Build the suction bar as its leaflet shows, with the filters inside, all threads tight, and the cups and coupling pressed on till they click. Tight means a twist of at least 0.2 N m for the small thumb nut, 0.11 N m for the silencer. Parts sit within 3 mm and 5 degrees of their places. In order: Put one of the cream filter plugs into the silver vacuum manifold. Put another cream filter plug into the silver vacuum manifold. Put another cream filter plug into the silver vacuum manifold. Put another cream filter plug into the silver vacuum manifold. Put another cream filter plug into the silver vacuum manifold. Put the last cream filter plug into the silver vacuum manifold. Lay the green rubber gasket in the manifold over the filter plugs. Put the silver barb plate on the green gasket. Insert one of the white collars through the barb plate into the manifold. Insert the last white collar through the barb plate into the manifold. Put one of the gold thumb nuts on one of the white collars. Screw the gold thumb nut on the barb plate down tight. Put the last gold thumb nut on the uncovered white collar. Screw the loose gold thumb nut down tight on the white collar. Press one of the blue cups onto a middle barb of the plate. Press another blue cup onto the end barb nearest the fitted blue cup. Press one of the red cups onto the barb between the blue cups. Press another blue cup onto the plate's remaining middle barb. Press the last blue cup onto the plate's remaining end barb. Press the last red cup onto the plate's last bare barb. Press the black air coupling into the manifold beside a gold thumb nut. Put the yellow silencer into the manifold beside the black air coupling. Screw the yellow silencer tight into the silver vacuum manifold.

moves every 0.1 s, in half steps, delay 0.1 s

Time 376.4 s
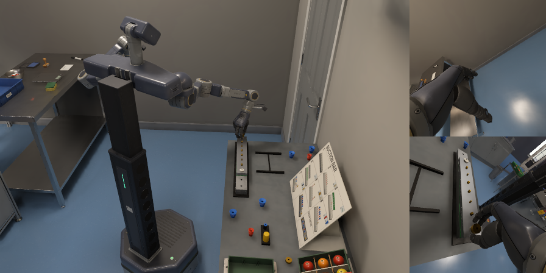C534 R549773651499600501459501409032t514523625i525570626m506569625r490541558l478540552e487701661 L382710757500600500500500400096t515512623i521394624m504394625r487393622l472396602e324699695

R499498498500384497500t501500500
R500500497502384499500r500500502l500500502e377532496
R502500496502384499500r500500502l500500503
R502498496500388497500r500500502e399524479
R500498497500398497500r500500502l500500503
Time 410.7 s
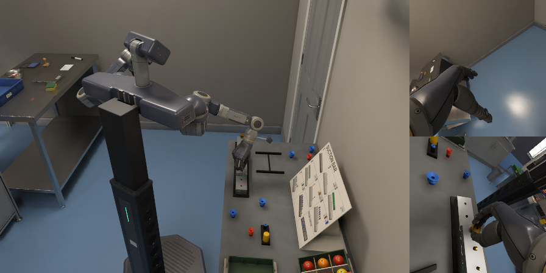C534 R543772575499600506421503439017t514531624i524562625m505564625r490543556l478541551e497692606 L400710700500600500499500400096t515512623i521394624m504394625r487393622l472396602e341699638

R500500497502606499500e573474486
R500500497502600499500
R502500496502562499500
hold
hold
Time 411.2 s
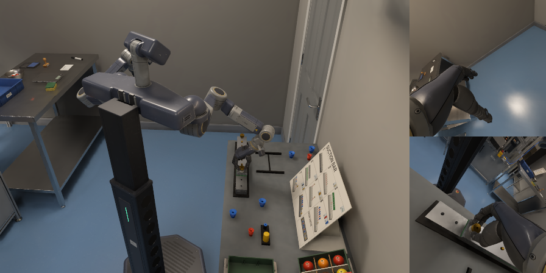C534 R543772575503600505401502512017t515531624i524562625m505565625r490543556l478541551e509687604 L400710700500600500499500400096t515512623i521394624m504394625r487393622l472396602e341699638

Rt501509497i499496499m500493497
Rt500503499i500499499m500498499
Rt500499500i500501500m500501500
R503500497502490499500t500498500i500502500m500502500
R502500499499452498500t500496500i500503500m500503500e478510506
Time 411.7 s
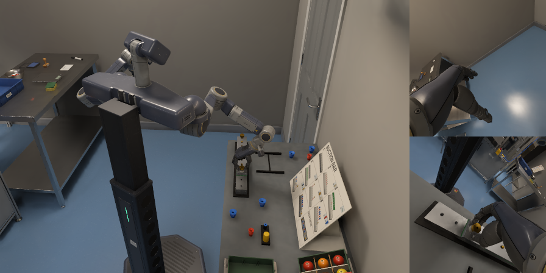C534 R543771575503600506401502510021t515530624i525564625m505567626r490543556l478541551e509687604 L400710700500600500499500400096t515512623i521394624m504394625r487393622l472396602e341699638

R502502499499410498500t500495500i500504500m500504500
R502502499499390498500t500494500i500506500m500505500r500498503l500499501e427530514
R500500500497386500500i499505500m501502500r500497504l501498505e414526511
R498500501497386500500i499503500r500498506l500499504
R498500501499386498500l500499503e395528499
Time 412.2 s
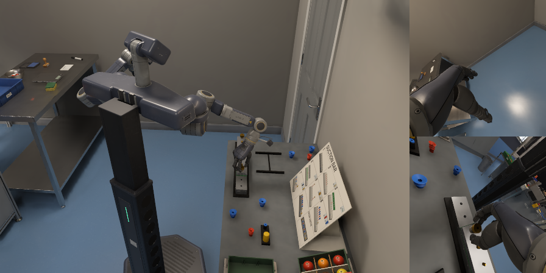C534 R543772576498600504437502422033t514523624i524571625m506571625r490540560l478540555e488694607 L400710700500600500499500400096t515512623i521394624m504394625r487393622l472396602e341699638

R499500498499386498500l500500502
R499500498499386498500r500500502e384522480
R499500498499386498500r500500502l501500502
R499500498499388498500r500500502e392512462
R499500498500392497500r500500502l500500502
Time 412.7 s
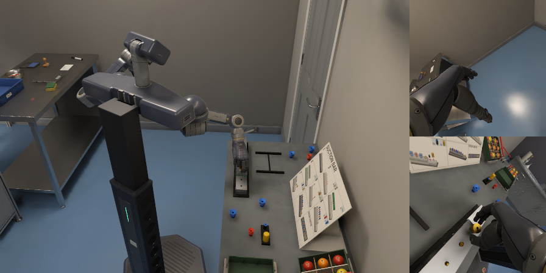C534 R543772576496600500540502408033t514523624i524571625m506571625r490540564l479539558e457700600 L400710700500600500499500400096t515512623i521394624m504394625r487393622l472396602e341699638

R497500497502396499500l500500502
R499500496502406499500r500500501
R499500496502416499500e454528460
R499502493499420498500e462560445
R500500494500422497500e473584430
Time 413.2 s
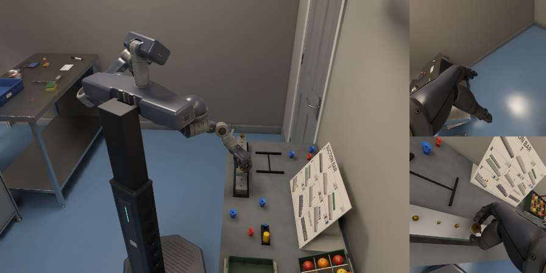C534 R542772576498600498596501472033t514523624i524571625m506571625r490540566l478539560e441707588 L400710700500600500499500400096t515512623i521394624m504394625r487393622l472396602e341699639

R499500496503422500500
R500500497503420500500e508606416
R502500499503412500500
R502500499503404500500
R500500497503396503500
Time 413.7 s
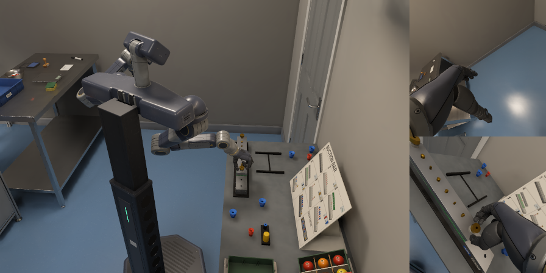C534 R543772575501600498586500550033t514523624i524571625m506571625r490540566l478539560e446736563 L400710700501600500499500400096t515512623i521394624m504394625r487393622l472396602e341699639

R500502497503390503500
R499502496503420503500
R498502494501466504500
hold
hold
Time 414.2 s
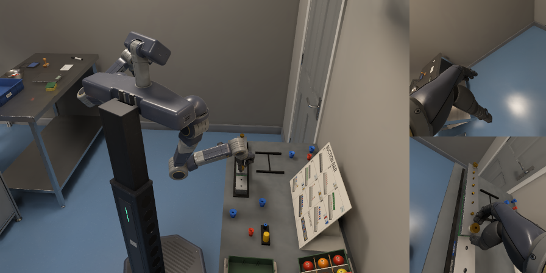C534 R543772575500600499545500589033t514523624i524571625m506571625r490540566l478539560e464749548 L400710700500600500499500400096t515512623i521394624m504394625r487393622l472396602e341699638

hold
hold
Rt501505500i500494500m500494500
Rt501511500i500488500m500488500
R500500497500502500500t500511500i500488500m500489500
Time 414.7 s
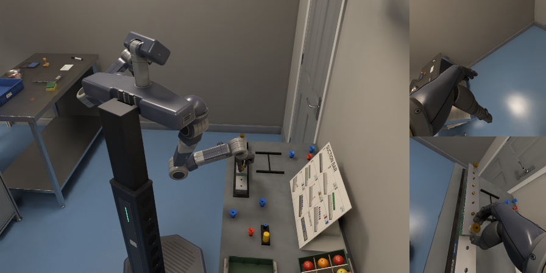C534 R542772575500600500546501589023t515528624i524566626m506565626r490540566l478539560e464749548 L400710700500600500499500400096t515512623i521394624m504394625r487393622l472396602e341699638

Rt500502499i500498499m500498499
Rt501506498i499497498m500499498r500500498l501500498
R500500497500508500500t502512496i499495497m499496497r500500497
R500500497500546500500t502513496i499494498l501500497e448468543
R499500498500586500500t502513496i499493498m500494498r500500497
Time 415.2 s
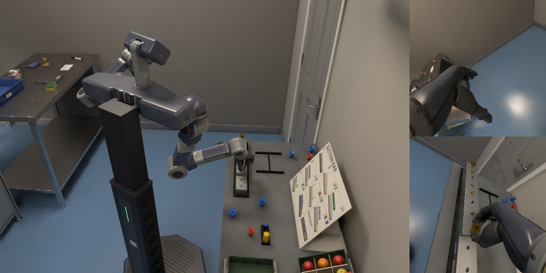C534 R543772575499600499559501581018t515530624i524564625m506562624r490540563l479539557e458746553 L400710700500600500499500400096t515512623i521394624m504394625r487393622l472396602e341699638

R497500500500606500500r500500497l501500498e399408597
R499500498500608500500t502512497l501500498
R499500498500600500500t503512497r500500497l500500498
R500500497500590500500l500500498
R500500497497584500500
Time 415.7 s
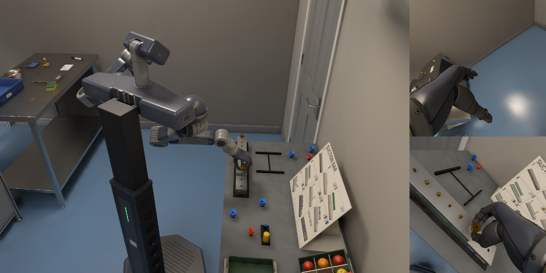C534 R542772575499600501600502499017t515531624i524564625m507562625r490540559l479540554e440715582 L400710700500600500499500400096t515512623i521394624m504394625r487393622l472396602e341699639

R502500499497576500500r500501498l500501498e528366593
R501500502500572500500e536404562
R501500502502572499500
R503500500500578500500r500501498l500501499e523512511
R503498500500584500500
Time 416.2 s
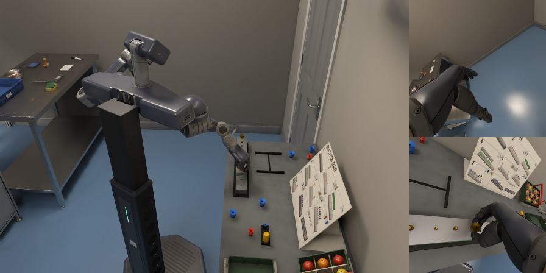C534 R542772575499600501575502433017t514531624i524564625m507562625r490541557l478541552e448696597 L400710700500600500499500400096t515512623i521394624m504394625r487393622l472396602e341699638

R504498499500594500500
R504500499498604501500t503512497r500502499l500501499
R504500499498608501500e604492539
R505500496500610500500
R505500496501612502500e619480526
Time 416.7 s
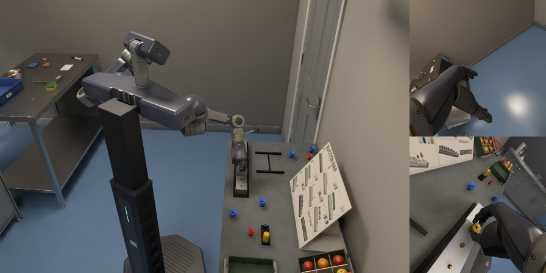C534 R542772576500600501488501401017t514531624i524564625m507562625r490543556l478542551e470697605 L400710700501600500499500400096t515512623i521394624m504394625r487393622l472396602e341699638

R505500496501612502500e625468518
R503500495501610502500t504513496e621462508
R503500495501610502500
R503498495500612503500e601476488
R503498495500610503500
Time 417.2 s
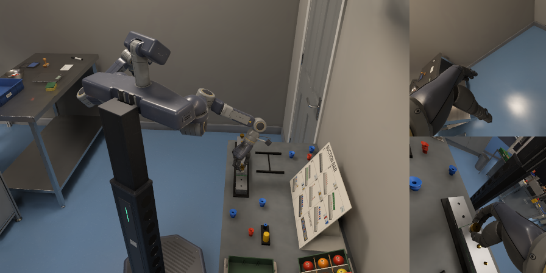C534 R542772576501600501408501461017t514531624i524564625m507562625r490543556l478542551e500689606 L400710700500600500499500400096t515512623i521394624m504394625r487393622l472396602e341699638

R502500493501578502500
R500498494500534500500
R500498494
hold
Rt504511497m499495498
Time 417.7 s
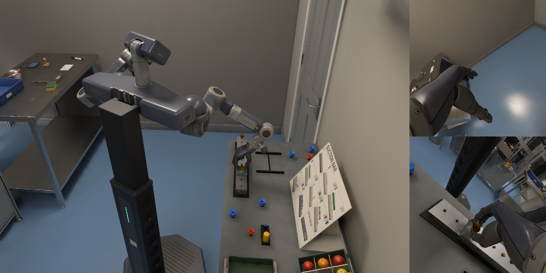C534 R542772576501600501400501495017t514531624i524564625m507562625r490543556l478542551e507688605 L400710700500600500499500400096t515512623i521394624m504394625r487393622l472396602e341699638

Rt502505499i499497499m500498499
Rt500499500i500501500m500501500
Rt500498500i500502500m501502500
R500500494500498500500t500497500i500503500m500503500
R500500494500466500500t500497500i500504500m500504500e483504505
R500500497502422499500t501495500i500504500m500506500r500499502l500499501
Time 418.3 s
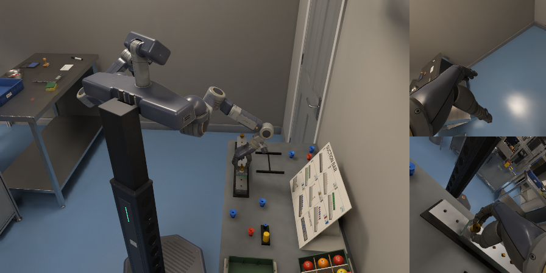C534 R542772575500600501400501491024t514528624i524567625m506566625r490543556l478542551e505688605 L400710700500600500499500400096t515512623i521394624m504394625r487393622l472396602e341699638

R500500500502398499500i500503500m500505500r500498506l501497503e423518515
R499500498499392498500r500498504l500498504
R499500498499392498500m500501500r500497504l501499506e398522505
R499500498500392500500r500498504l501499504
R500500497500390500500l501499504e389518489
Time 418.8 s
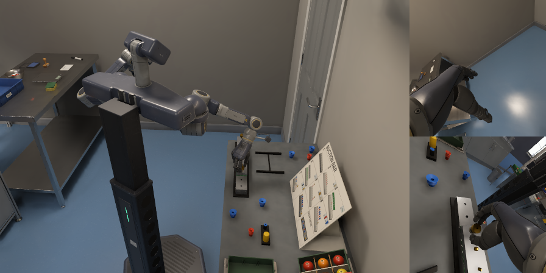C534 R542772576500600502451502413032t515524624i524570625m506571625r490540561l478540556e480694607 L400710700500600500499500400096t515512623i521394624m504394625r487393622l472396602e341699638

R500500497499390498500l500500502
R500500497499392498500r500500502e391512470
R500500497500392500500r500501501l500500501
R499500498500398500500r500501501e417498466
R500500497502408499500r500501501
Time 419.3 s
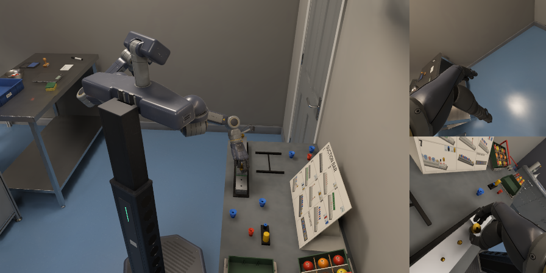C534 R542772576499600501551501414033t515523624i524570625m506571625r491540565l479539559e452696599 L400710700500600500499500400096t515512623i521394624m504394625r487393622l472396602e341699638

R499500496502416499500
R498500494500424497500e458520468
R499500496499430498500e456564450
R500500494500430500500
R502500496500424500500e478612418
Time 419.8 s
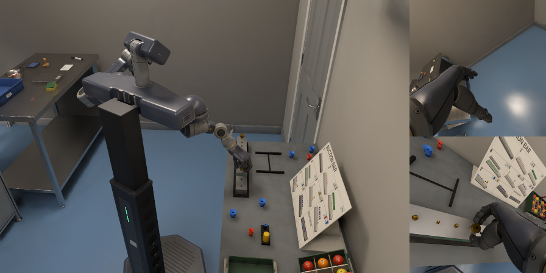C534 R542772575500600500596500472033t515523624i524570625m506571625r491540566l479539559e441706588 L400710700500600500499500400096t515512623i521394624m504394625r487393622l472396602e341699639

R500500497502420499500
R502500499503414500500
R502500499501406502500
R499500498501398502500
R499500498501392502500e602590419
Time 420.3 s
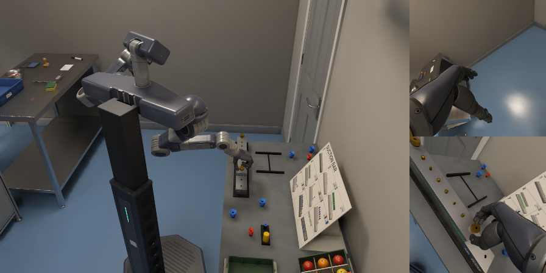C534 R543772575501600500586499551033t515523624i524570625m506571625r491540566l479539559e449739559 L400710700500600500499500400096t515512623i521394624m504394625r487393622l472396602e341699638

R500502497501404502500
R499504493501446502500
R498502494501484504500
R496502495501498504500
R497500497
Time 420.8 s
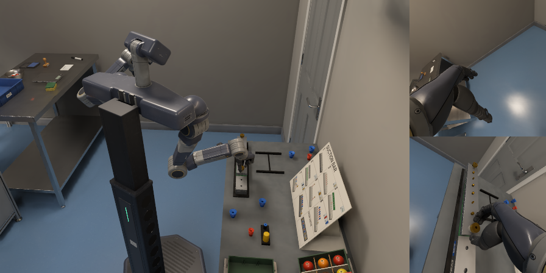C534 R543772575500600500546500589033t515523624i524570625m506571625r491540566l479539559e463749549 L400710700500600500499500400096t515512623i521394624m504394625r487393622l472396602e341699638

hold
Rt500505500i500495500m500494500
Rt500511500i500488500m500488500
R500502497500502500500m500488500
Rt500502499i499499499m500499499
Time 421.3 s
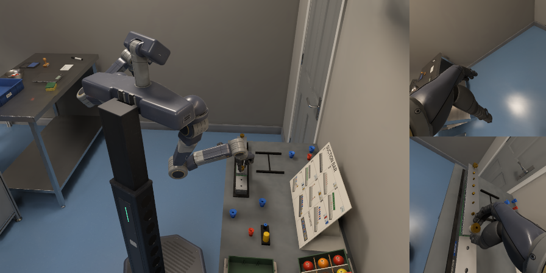C534 R542772575500600501546500589020t515529624i525564626m507564626r491540566l479539559e463748550 L400710700500600500499500400096t515512623i521394624m504394625r487393622l472396602e341699638

Rt501506498i498499498m500499498r499500498l500501498
Rt502511496i498496498m499497497r500500497l501500497
R500500497500514500500t502511497m499495498l501500497
R502500499500556500500t501511497i499493498m500494498r500500497l501501497
R500500500500592500500r500500497l501500498
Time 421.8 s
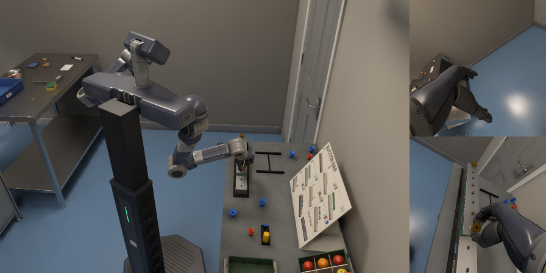C534 R542772575500600500555500583018t515531623i524565625m506563624r491540563l479539557e457745556 L400710700500600500499500400096t515512623i521394624m504394625r487393622l472396602e341699638

R499500498500604500500t501512497i499493498l500500498
R499500498500604500500r500500497l500500498
R500500497499594498500
R500500497497586500500t503511497r500501497l500501498e487352610
R500500497498578501500
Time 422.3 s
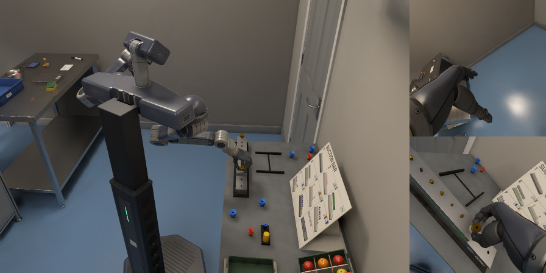C534 R542772575500600500600500506018t514531624i524564625m506563625r491540559l479540553e441710586 L400710700500600500499500400096t515512623i521394624m504394625r487393622l472396602e341699639

R500500497500566500500
R500500500500556500500r499501499l500501499e538406552
R501500502500554500500e521456524
R501500502500560500500e504518499
R500500500500572500500r500501499e502558487
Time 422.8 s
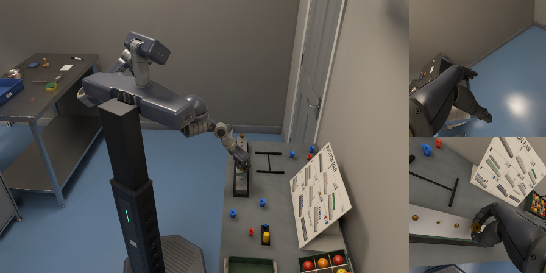C534 R542772576499600501586501449018t514531623i524564625m506564625r490542557l478541552e448692598 L400710700500600500499500400096t515512623i521394624m504394625r487393622l472396602e341699638

R502500499499582498500
R502500499498594501500
R502500499500604503500e590502538
R502500499501610502500e607490539
R503500497500610500500
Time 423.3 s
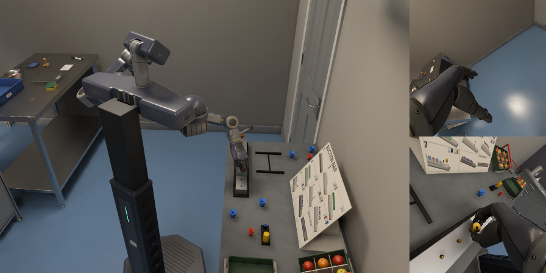C534 R542772576500600500516500401018t514531624i524564625m506563625r490542556l478541551e465697604 L400710700500600500499500400096t515512623i521394624m504394625r487393622l472396602e341699638

R503500497501610502500e620480525
R503500497501610502500e626468517
R503500497501610502500e622466505
R503500497501610502500
R502500496501610502500e600476487
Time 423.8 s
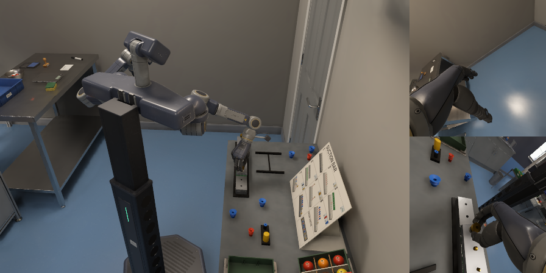C534 R543772576500600499423500436018t514531623i524564625m506564625r490542556l478541551e496691607 L400710700500600500499500400096t515512623i521394624m504394625r487393622l472396602e341699638

R502500496503608500500
R500500497503574500500
R502500499503530500500
hold
hold
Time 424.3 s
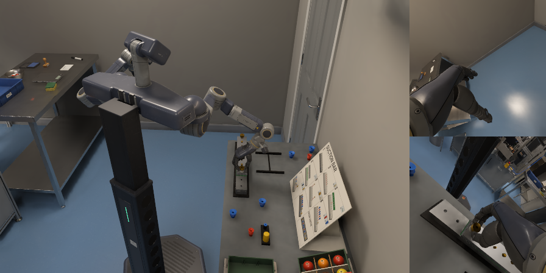C534 R543772576500600500400500496018t514532623i524565625m506564625r490542556l478541551e508687604 L400710700500600500499500400096t515512623i521394624m504394625r487393622l472396602e341699638

Rt503509497i499493498r500501500
Rt501504499i499497499m500498499
R500500497500498500500t500499500i500501500m500501500r500499500
R500500497500490500500t499498500i500502500m500502500r500499500
R500500497500456500500t500497500i500503500m500503500e474508507
